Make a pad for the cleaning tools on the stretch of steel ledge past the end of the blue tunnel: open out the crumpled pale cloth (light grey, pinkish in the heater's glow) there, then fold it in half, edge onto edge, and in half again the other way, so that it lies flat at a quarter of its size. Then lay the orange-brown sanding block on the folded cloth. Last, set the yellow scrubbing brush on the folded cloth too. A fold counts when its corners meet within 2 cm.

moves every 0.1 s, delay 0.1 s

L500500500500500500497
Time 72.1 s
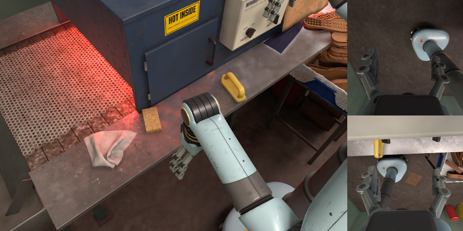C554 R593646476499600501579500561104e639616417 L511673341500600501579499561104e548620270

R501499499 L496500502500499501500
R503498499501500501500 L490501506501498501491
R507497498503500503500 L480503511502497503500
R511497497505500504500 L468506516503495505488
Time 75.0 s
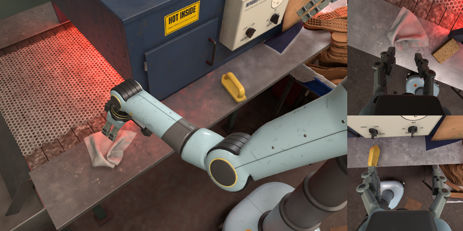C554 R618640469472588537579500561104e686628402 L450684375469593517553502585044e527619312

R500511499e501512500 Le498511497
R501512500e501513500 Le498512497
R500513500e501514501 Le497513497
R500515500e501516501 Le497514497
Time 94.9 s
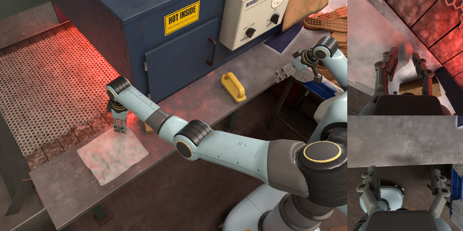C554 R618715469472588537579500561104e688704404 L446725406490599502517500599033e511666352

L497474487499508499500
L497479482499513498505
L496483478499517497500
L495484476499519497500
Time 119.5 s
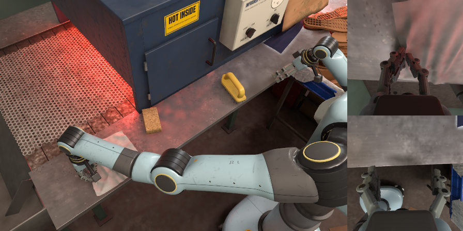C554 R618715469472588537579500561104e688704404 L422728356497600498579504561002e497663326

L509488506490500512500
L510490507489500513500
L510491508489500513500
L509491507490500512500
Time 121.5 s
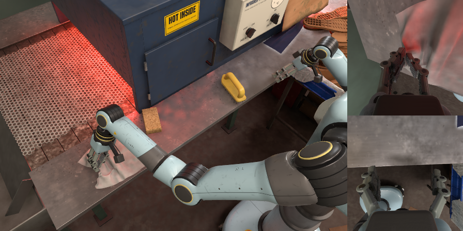C554 R618715469472588537579500561104e688704404 L428720361465590473571544555002e509680326

hold
hold
hold
hold
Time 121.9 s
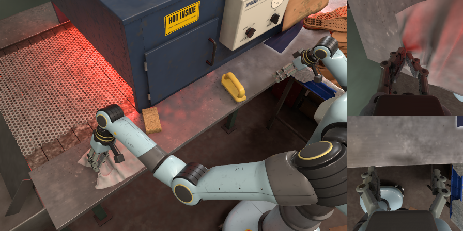C554 R618715469472588537579500561104e688704404 L428720361465590473571544555002e509680326

L501498500499500502500
L502496501497500504500
L503494503494500507500
L505492504492500510500
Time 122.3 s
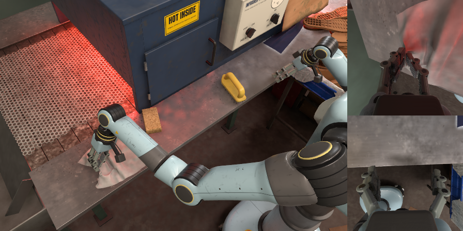C554 R618715469472588537579500561104e688704404 L429720361463588472570547554002e510681326

L508492506490501512500
L509493507490501513500
L511495508490500513500
L511496509491500511500
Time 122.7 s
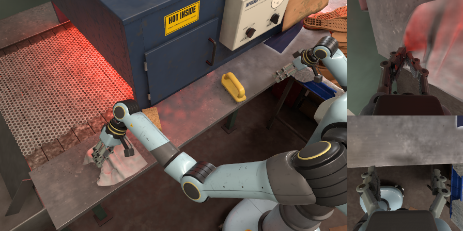C554 R618715469472588537579500561104e688704404 L432716363449577461561564546002e517686330

L509497507493500508500
L506498505496500505500
L503499502498500503500
hold
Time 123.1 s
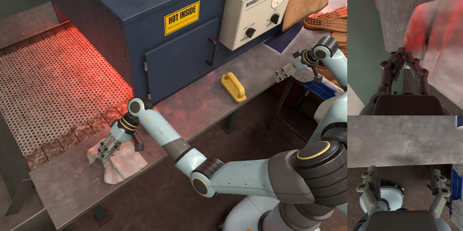C554 R618715469472588537579500561104e688704404 L435715366440565454552576540002e524690335

hold
hold
hold
hold
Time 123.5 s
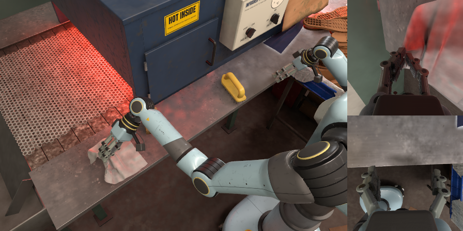C554 R618715469472588537579500561104e688704404 L436715366439564454551577539002e524690335

hold
hold
L502501502
L506502504499502501500
L511505507499503502500
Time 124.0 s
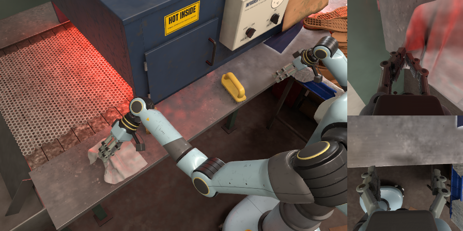C554 R618715469472588537579500561104e688704404 L436715367439564454551577539002e524690335

L515507510499504502500
L516508511499504501500
L515508511499503501500
L512507508
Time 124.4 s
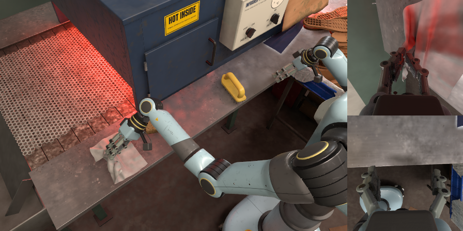C554 R618715469472588537579500561104e688704404 L442718371435562456551578535002e530694336

L508504505
L504502502
hold
hold
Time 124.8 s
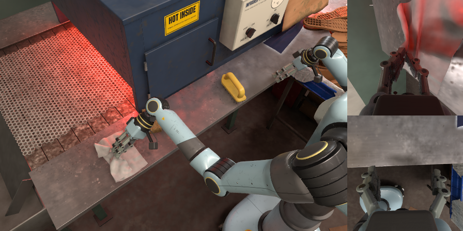C554 R618715469472588537579500561104e688704404 L445720373434561456551579534002e534695337

hold
hold
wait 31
L502501501
L505502503500501500500
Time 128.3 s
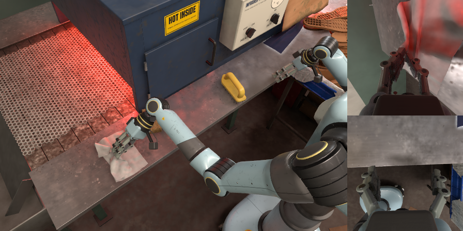C554 R618715469472588537579500561104e688704404 L445720373434562456551579534002e534695337

L509504506
L512505509500501500500
L514506510
L514506510500501500500
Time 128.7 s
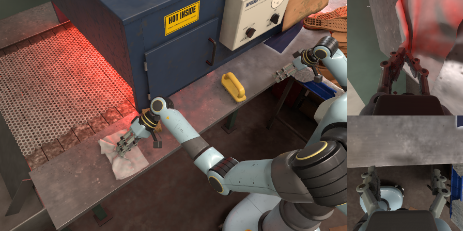C554 R618715469472588537579500561104e688704404 L450722376434562457552579533002e537696338

L513504509
L512503508
L508502506
L505502504
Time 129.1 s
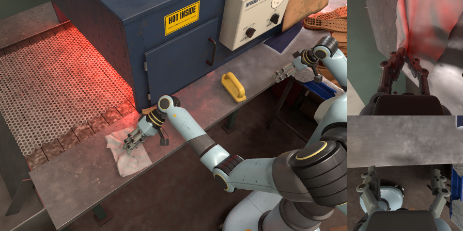C554 R618715469472588537579500561104e688704404 L455724380433561458552579533002e541697341

hold
hold
hold
hold
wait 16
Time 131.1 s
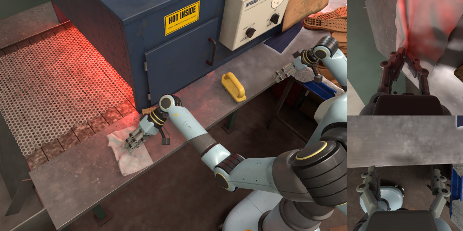C554 R618715469472588537579500561104e688704404 L456725381433562458552579533002e542697342

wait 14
L499496498500501499500
L497493497501502499500
L494489496501502498500
L491485494501503497500
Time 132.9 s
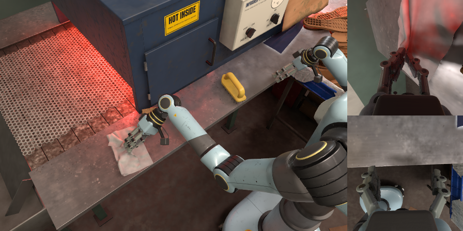C554 R618715469472588537579500561104e688704404 L455723380433563460554578533002e542697341

L488483493502503497500
L486484493502502497500
L485485493502501497500
L485485493502501497500
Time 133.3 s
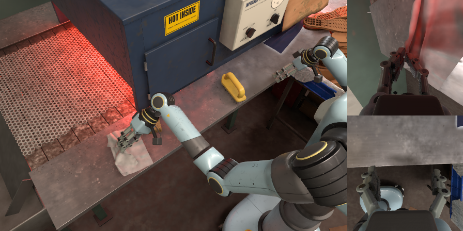C554 R618715469472588537579500561104e688704404 L449716377435567464559574532002e536696338

L486487492502501497500
L487489492
L490492494501500498500
L494495497
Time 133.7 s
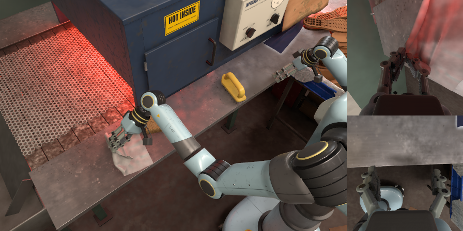C554 R618715469472588537579500561104e688704404 L443711374437570466561572533002e529693335

L497498498
hold
hold
hold
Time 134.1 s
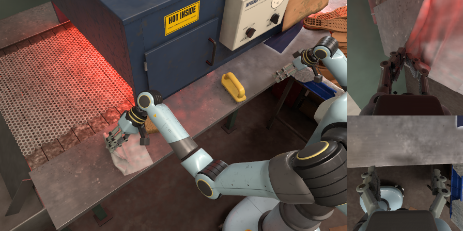C554 R618715469472588537579500561104e688704404 L442710373438571466562571534002e527692334

hold
hold
hold
hold
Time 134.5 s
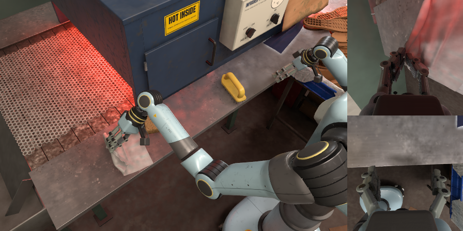C554 R618715469472588537579500561104e688704404 L442710373438571466562571534002e527692334

hold
hold
hold
hold
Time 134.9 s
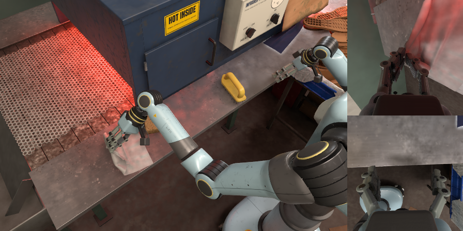C554 R618715469472588537579500561104e688704404 L442710373438571466562571534002e527692334

hold
hold
hold
hold
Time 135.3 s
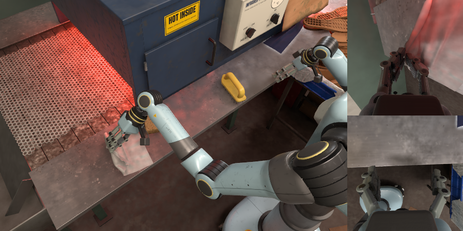C554 R618715469472588537579500561104e688704404 L442710373438571466562571534002e527692334

hold
hold
hold
hold
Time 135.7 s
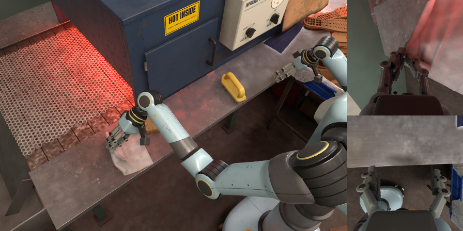C554 R618715469472588537579500561104e688704404 L442710373438571466562571534002e527692334

hold
hold
hold
hold
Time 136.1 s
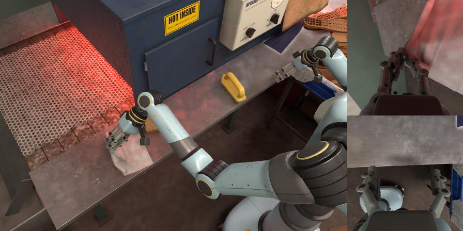C554 R618715469472588537579500561104e688704404 L442710373438571466562571534002e527692334

hold
hold
hold
hold
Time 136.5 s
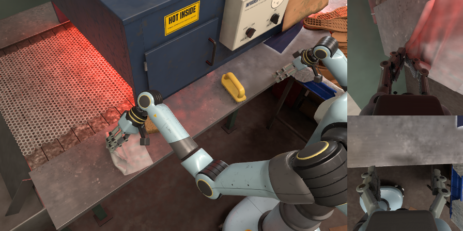C554 R618715469472588537579500561104e688704404 L442710373438571466562571534002e527692334

hold
hold
hold
hold
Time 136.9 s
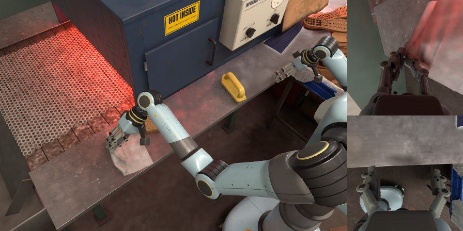C554 R618715469472588537579500561104e688704404 L442710373438571466562571534002e527692334

hold
hold
hold
hold
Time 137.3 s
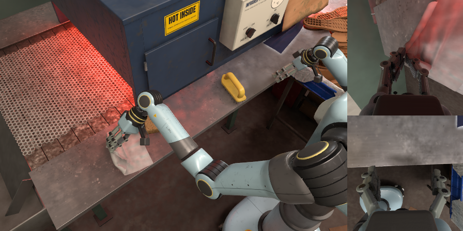C554 R618715469472588537579500561104e688704404 L442710373438571466562571534002e527692334

hold
hold
hold
hold
